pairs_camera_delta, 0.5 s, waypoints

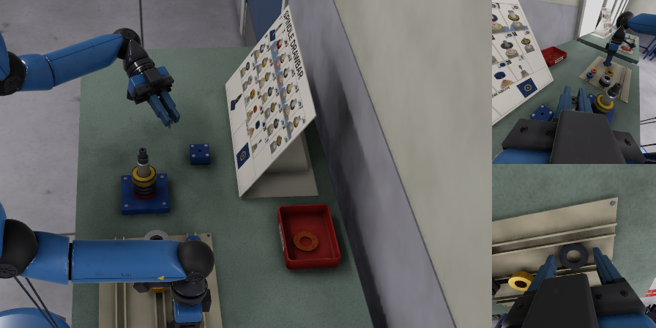R -131 329 1477, -17 70 70, 14 72 -68, 72. L -175 -108 1708, 52 81 -27, -82 37 -44, 14. Base. Camera 2175, 6 -70 -71

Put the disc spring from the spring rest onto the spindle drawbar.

R: position x=+0 y=+1 z=+2 rotation rx=+0.0 ry=-0.3 rz=+0.3 | L: position x=+0 y=+0 z=+0 grip=-14 | base forward=+0 left=+0 turn_left=+0.0
